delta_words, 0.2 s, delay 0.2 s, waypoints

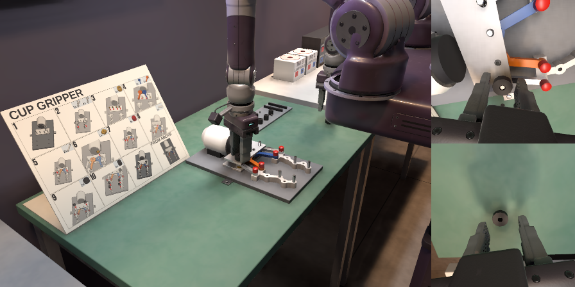R 376 511 1201, 0 100 1, -88 0 48, 43. L 55 509 894, 0 100 -1, 50 -1 -87, 37. Base. Camera 571, -1 47 88, 100 2 0

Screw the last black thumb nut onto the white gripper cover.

R right 7 down 26 L up 1 B500500500
